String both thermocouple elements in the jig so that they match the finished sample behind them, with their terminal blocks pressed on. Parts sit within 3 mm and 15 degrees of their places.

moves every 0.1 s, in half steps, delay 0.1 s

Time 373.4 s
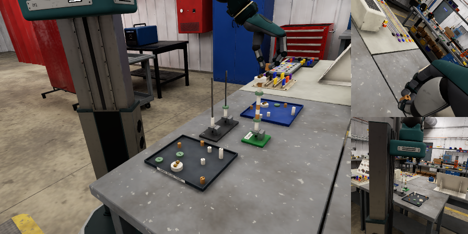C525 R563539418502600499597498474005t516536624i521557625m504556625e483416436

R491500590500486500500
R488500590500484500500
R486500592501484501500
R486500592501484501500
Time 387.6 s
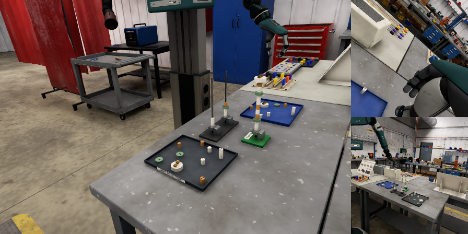C525 R601546494500600500569500427028t515525624i521568626m504569625e544420548

hold
hold
hold
R499504501
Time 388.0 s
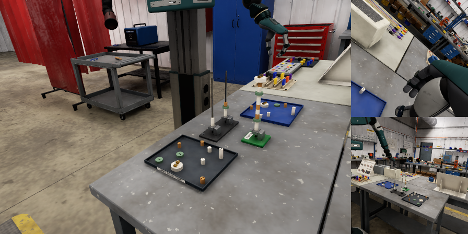C525 R600546494500600500569500427028t515525624i521568626m504569625e544420548

R499514501e500514500
R500526500e500526500
R500536500e500536500
R500542500e501542499
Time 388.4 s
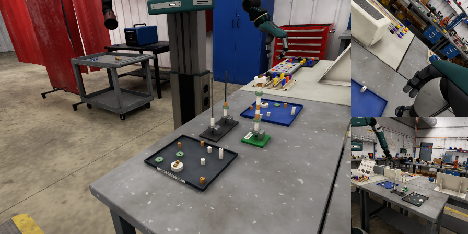C525 R600551494500600500569500427028t515525624i521568626m504569625e544426548

R500548500e501546499
R500542500e500544500
R500542500e500542500
R500540500e500542500
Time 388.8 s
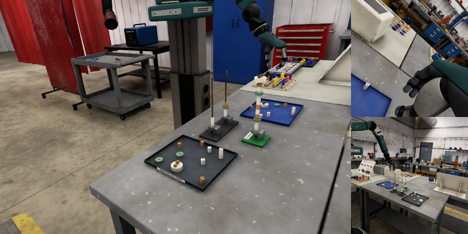C525 R600561494500600500569500427028t515525624i521568626m504569625e544435547

R500540500e500542500
R499542501e500542500
R499544501e500542500
R500540500e500540500
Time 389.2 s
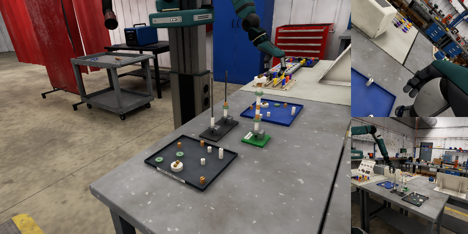C525 R600571494500600500569500427028t515525624i521568626m504569625e544445547

R500536500e500538500
R500538500e500538500
R499538501e500540500
R500540500e500540500
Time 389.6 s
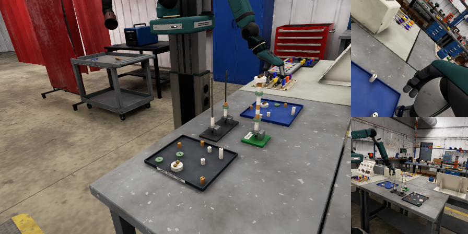C525 R600579494500600500569500427028t515525624i521568626m504569625e544453547

R500538500e500538500
R500536500e500538500
R499540501e500540500
R499538501e500540500
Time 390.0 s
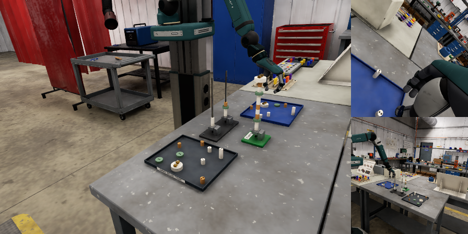C525 R600588494500600500569500427028t515525624i521568626m504569625e544462547

R500540500e500540500
R500538500e500540500
R500538500e500540500
R500534500e499534501
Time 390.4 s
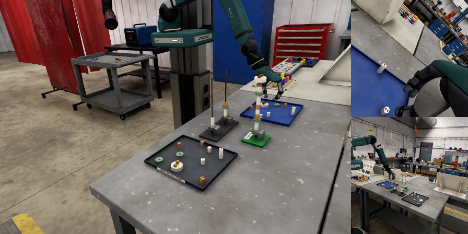C525 R600596494500600500569500427028t515525624i521568626m504569625e544470548

R500524500e497528503
R500514500
hold
hold
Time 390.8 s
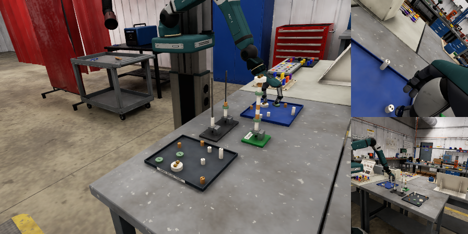C525 R601600494500600500569500427028t515525624i521568626m504569625e544474548

hold
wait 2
R499506501
R499512501t500501500i500499500
R499518501m500499500
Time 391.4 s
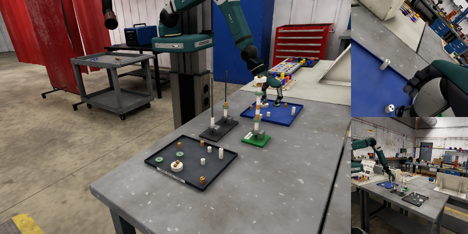C525 R600601494500600500569500427028t515525624i521568626m504569625e544475548

R499522501i500498500m500500501
R499528501t500501500i500499500m500498500
R500530500499500499500i500498500m500499500
R500530500t500502500i500499500m500498500
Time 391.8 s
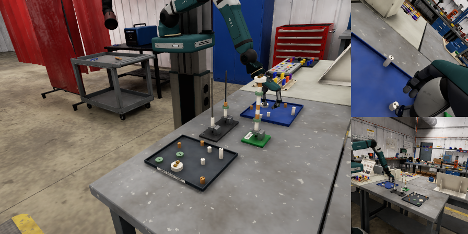C525 R600606494500600500569500427026t515526624i521566626m504567625e545480546

R499530501t500501500i500499500m500499500
R499526501t500501500m500499500
R499522501m500499500
R500516500
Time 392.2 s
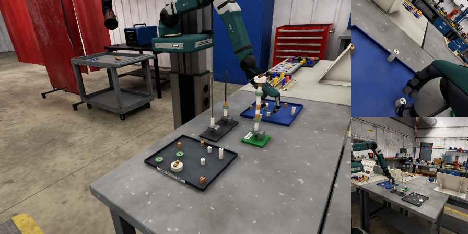C525 R600612494500600500569500427023t515527625i521565626m504566625e546484545

R500512500
hold
hold
hold
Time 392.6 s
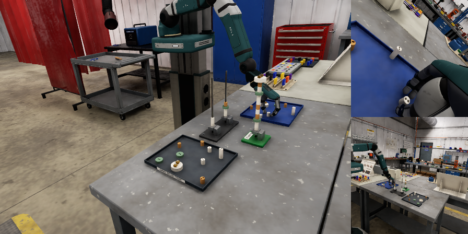C525 R600614494500600500569499427023t515528625i521565626m504566625e547486545

Rt500505500i500494500m500495500
hold
Rt500505500i500493500m500494500
Rt500505500i500493500m500494500
Rt500505500i500493500m500494500
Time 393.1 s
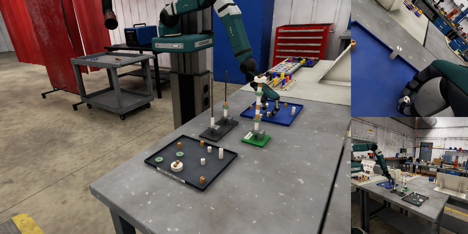C525 R600614494500600500569499427010t515533625i521558626m504559626e547486545

Rt500501500m500494500
Rt500503499i500496498m500499499
Rt500508497i500495497m500499498
Rt501510497
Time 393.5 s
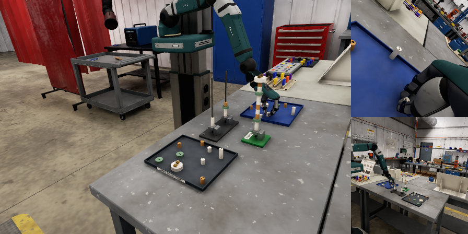C525 R600614494500600500569499427007t515534625i521554625m504556625e547486545

Ri500495499m500498499
Ri499495499m500497499
R500492500t501505499i499496499
R500478500
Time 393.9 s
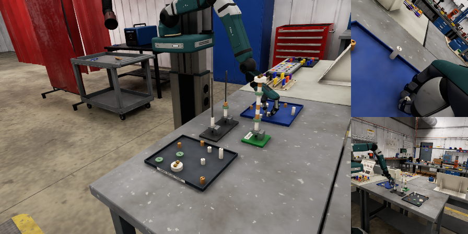C525 R600614494500600500569499427006t515535624i521554626m504557625e547485545

R500462500
R500448500
R500436500
R500428500
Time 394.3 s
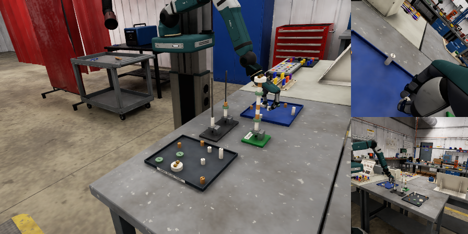C525 R600603494501600499569499427006t515534625i521554626m504557625e545476547

R499426501
R500426500
R500426500t501507498
R500424500
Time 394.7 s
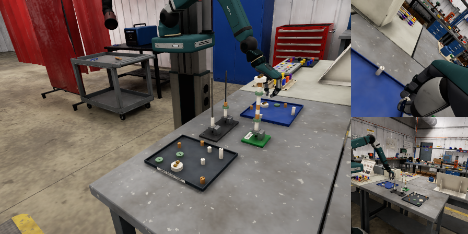C525 R600587494501600499569499427006t515534625i521554626m504557625e541464551

R499424501
R500424500
R499426501
R500426500
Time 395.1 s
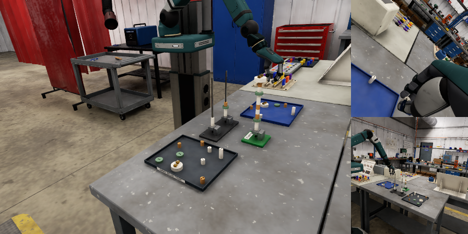C525 R600570494501600499569499427006t515535624i521554626m504557625e536453556

R500424500
R500424500
R500430500
R500438500
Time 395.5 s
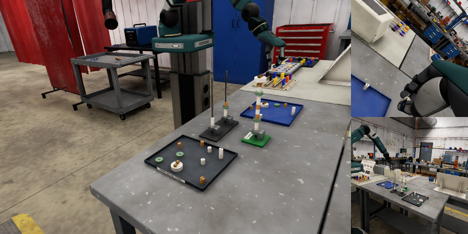C525 R600555494501600500569499427006t515535624i521554626m504557625e531445562

R500452500
R500466500
R501482499
R501492499
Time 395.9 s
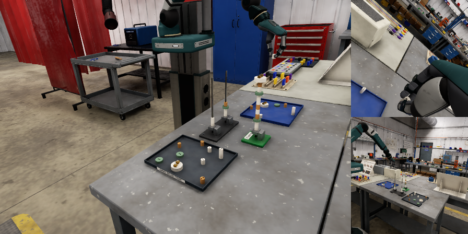C525 R600547494500600500569499427006t515535624i521554626m504557625e529442564

hold
hold
hold
R497500500 B503500503
B511500511
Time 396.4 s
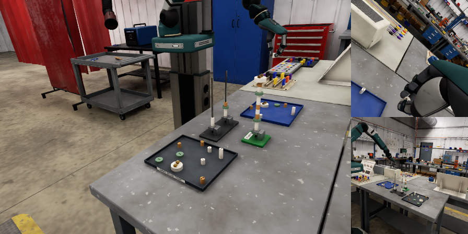C525 R600546494500600500569499427006t515535624i521554626m504557625e529442564

R497500497 B522500522
R497500497 B533501532
R499500499 B543502542
B552502549
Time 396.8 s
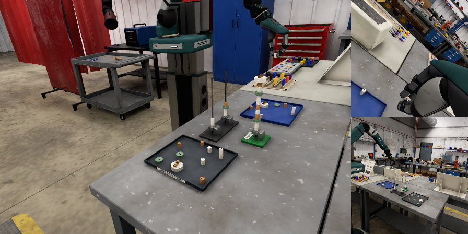C525 R603546493500600500574499433006t515535624i521554626m504557625e526441556

B559503554
R500500497 B563503559
B565504561
B565504561
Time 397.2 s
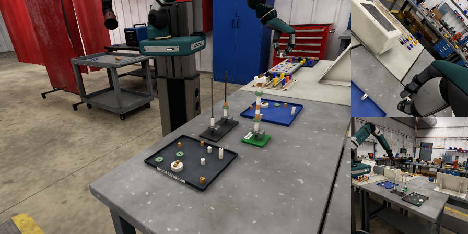C525 R608546491501600500584499446006t515535624i521554626m504557625e522442539

B563503559
B559503554
B552503549
B544502541
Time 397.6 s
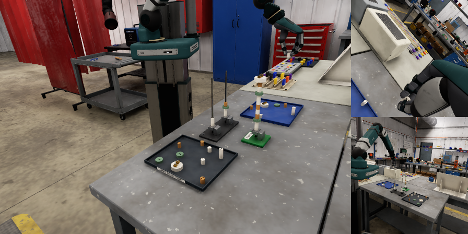C525 R614546489501600500592499462006t515535624i521554626m504557625e521442523

R500500503 B533501530
B522501521
B511501511
R499500501
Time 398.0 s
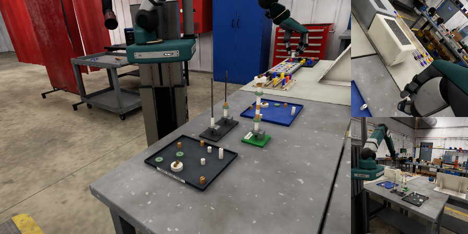C525 R617547489501600500595500470006t515535624i521554626m504557625e521442516

hold
hold
hold
R484500496500502500500 B500500500
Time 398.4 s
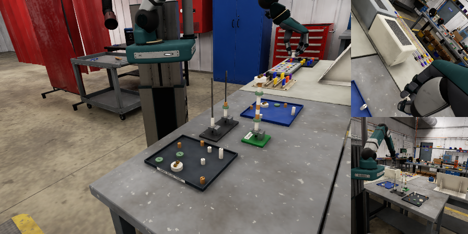C525 R617547489500600500595499470006t515535624i521554626m504557625e521442516

R468500493500504500500
R451500490500506500500
R438500485501508501500
R428500481501508501500
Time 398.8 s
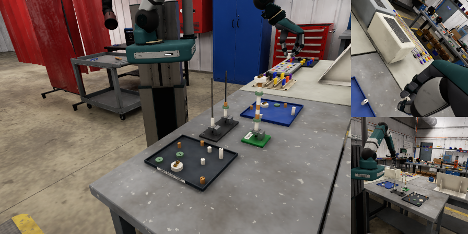C525 R609547487501600500594499467006t515535624i521554626m504557625e515437515

R424500480501510501500
R422500478501510501500
R422500478501510501500t501507498i500495498
R422502481501510501500t501508498
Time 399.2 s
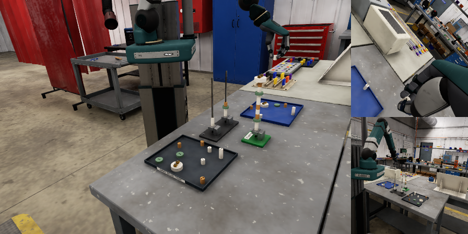C525 R593547483500600501592500460005t515535624i521554626m504557625e506432516

R421502485501510501500m501497499
R419500489501510501500i499496499
R418500494501510501500
R418502496501510501500
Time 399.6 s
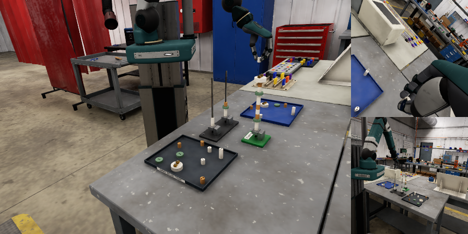C525 R576547481500600501588500453005t515535624i521554626m504557626e496427517

R419502498501510501500
R419502498501512501500
R419502495501512501500
R428502498501510501500
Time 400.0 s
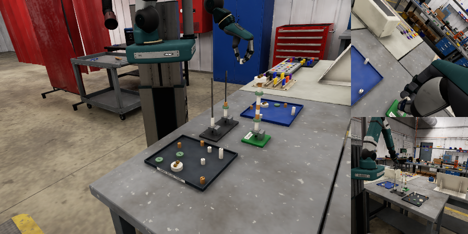C525 R559547481500600502584501445005t515535624i521554626m505557626e487423520

R442504498501510501500
R463512497
R484518496
R496514496
